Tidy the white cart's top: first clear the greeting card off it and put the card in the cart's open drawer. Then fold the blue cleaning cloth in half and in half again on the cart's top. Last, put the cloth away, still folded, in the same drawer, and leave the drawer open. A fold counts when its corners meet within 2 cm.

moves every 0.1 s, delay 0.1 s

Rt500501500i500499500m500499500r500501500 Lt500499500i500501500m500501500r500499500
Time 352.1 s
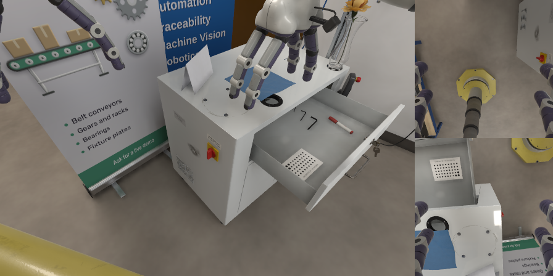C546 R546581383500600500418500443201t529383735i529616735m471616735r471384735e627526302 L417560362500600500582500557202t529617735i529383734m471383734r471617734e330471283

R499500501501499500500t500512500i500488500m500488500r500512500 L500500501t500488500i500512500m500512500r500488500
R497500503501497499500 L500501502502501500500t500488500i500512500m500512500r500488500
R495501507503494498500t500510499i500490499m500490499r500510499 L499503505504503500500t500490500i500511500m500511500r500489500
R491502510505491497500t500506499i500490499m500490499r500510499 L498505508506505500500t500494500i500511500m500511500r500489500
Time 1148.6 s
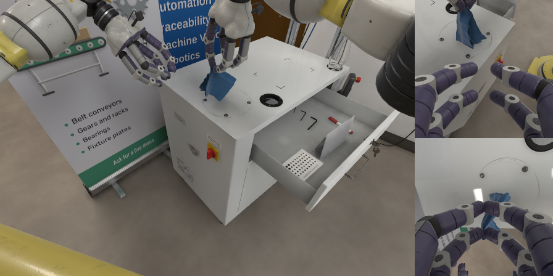C546 R515594441488596526549529417000t529491733i529510733m471512736r471487737e576532314 L459605438568570479471500404022t530524734i529476735m471476735r471524735e348574354

R517497518504510500500
R515498517504509500500
R512499515504507499500
R509499510503505499500
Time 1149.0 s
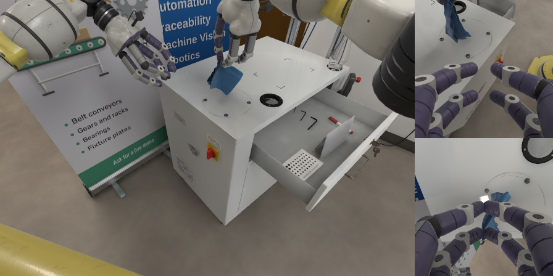C546 R522593448491594532537533413000t529491733i529510733m471511736r471487737e574532314 L459605438568571479471500404022t530524734i529476735m471476735r471524735e348574354

R505499506503504499500
hold
R501500502
hold
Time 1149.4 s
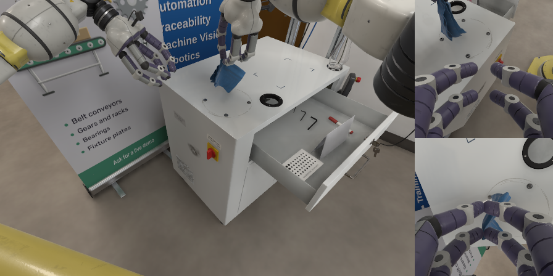C546 R524593451494593535533535412000t529491733i529510733m471511736r471487737e574532314 L459605438568570479471500404022t530524734i529476735m471476735r471524735e348574354

hold
hold
hold
hold
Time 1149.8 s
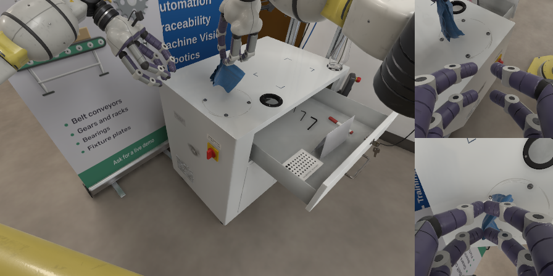C546 R524593451494593536533535413000t529491733i529510733m471511736r471487737e575532314 L459605438568570479471500404022t530524734i529476735m471476735r471524735e348574354

hold
hold
hold
hold
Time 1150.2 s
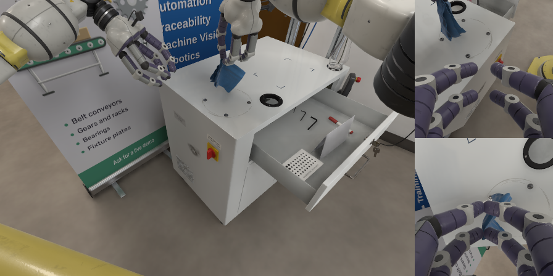C546 R524593451494593536533535413000t529491733i529510733m471511736r471487737e575532314 L459605438568570479471500404022t530524734i529476735m471476735r471524735e348574354

hold
hold
hold
hold
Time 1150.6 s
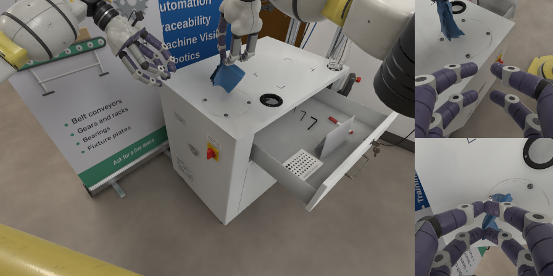C546 R524593451494593536533535413000t529491733i529510733m471511736r471487737e575532314 L459605438568570479471500404022t530524734i529476735m471476735r471524735e348574354

hold
hold
hold
hold
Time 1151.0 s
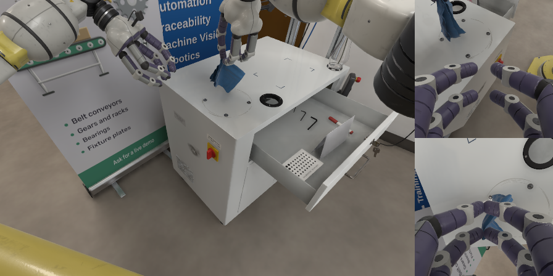C546 R524593451494593536533535413000t529491733i529510733m471511736r471487737e575532314 L459605438568570479471500404022t530524734i529476735m471476735r471524735e348574354

hold
R500502499499501501500
R500505497
R501509495499503501500
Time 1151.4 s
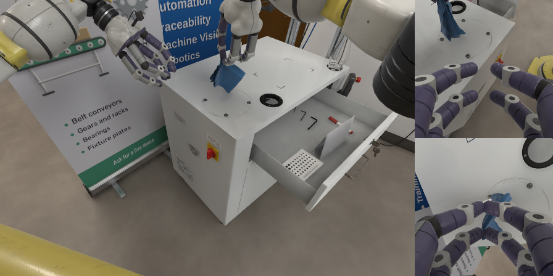C546 R524593450494594535532535412000t529491733i529510733m471511736r471487737e575532314 L459605438568570479471500404022t530524734i529476735m471476735r471524735e349574354

R502512492499504501500
R502513488498503501500
R502512484497502501500e518496500
R502510482496501501500
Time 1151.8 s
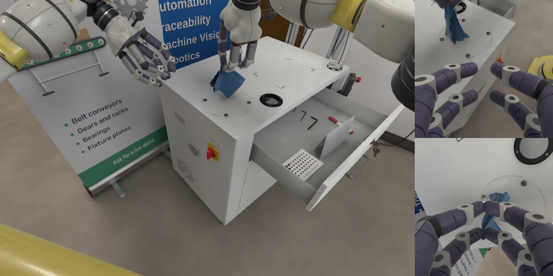C546 R524598446495594534528534410000t529491733i529510733m471511736r471487737e582532314 L459605438568570480471500404022t530524734i529476735m471476735r471524735e348574354

R502508480496500500500
R503509479495500500500
R502511479494499500500
R502513480494498499500
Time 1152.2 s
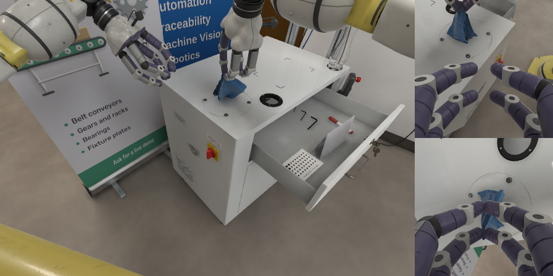C546 R525602438495595530527530409000t529491733i529510733m471511736r471487737e591530313 L459605438568570480471500404022t530524734i529476735m471476735r471524735e348574354

R502515481494497499500
R502516482493496498500
R502517482493495498500
R501518483493494498500
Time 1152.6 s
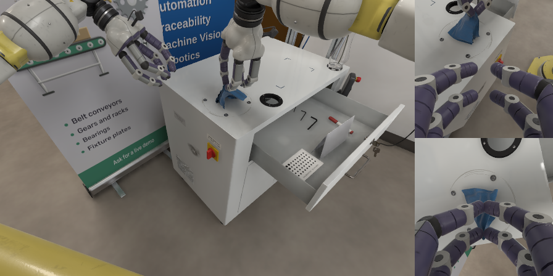C546 R526609429496597522533522408000t529491733i529510733m471511736r471487737e595531312 L459605438568570480471500404022t530524734i529476735m471476735r471524735e348574354

R501518484494494498500
R500518484494493498500
R500518484493492498500
R501518486493492498500
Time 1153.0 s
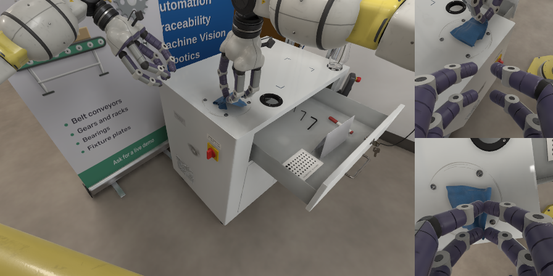C546 R526617421497599514542514410000t529491733i529510733m471512736r471487737e597534313 L459605438568570480471500404022t530524734i529476735m471476735r471524735e348574354

R501518486494492498500
R500516486495491498500
R500514486495490498500
R500512487495490498500
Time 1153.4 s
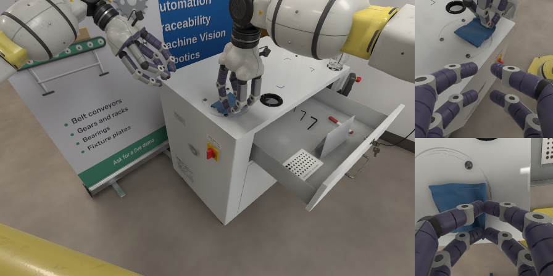C546 R527624415499600506554506416000t529491733i529510733m471512736r471487736e597539314 L459605438568570479471500404022t530524734i529476735m471476735r471524735e348574354

R500512488495491499500
R500509490496494499500
R500505494498496499500
R500501498
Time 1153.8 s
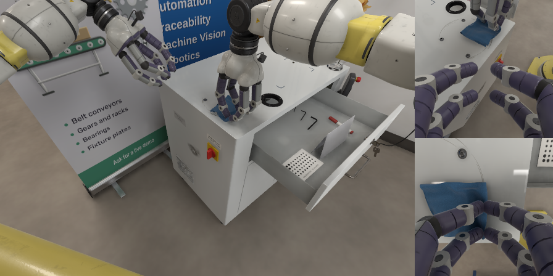C546 R527629410500600500564500423000t529491733i529510733m471512736r471487736e596541314 L459605438568570479471500404022t530524734i529476735m471476735r471524735e348574354

R500500499
hold
hold
R499497502500501501500
R499493504500502501500
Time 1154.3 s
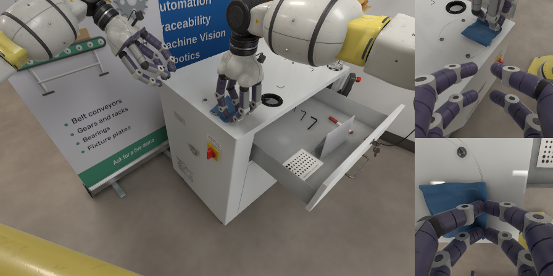C546 R527629409500600500564500424000t529491733i529510733m471512736r471487736e597541314 L459605438568570479471500404022t530524734i529476735m471476735r471524735e348574354

R498486506501503501500
R497481508502505502500
R497478510503506502500
R496478512503506502500
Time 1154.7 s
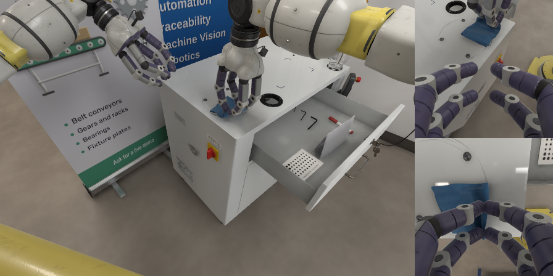C546 R526622412498600502560503420000t529491733i529510733m471512736r471487736e595539314 L459605438568570479471500404022t530524734i529476735m471476735r471524735e349574354

R493478513504507503500
R492480514504507503500
R492481515504508503500
R490484516504508503500
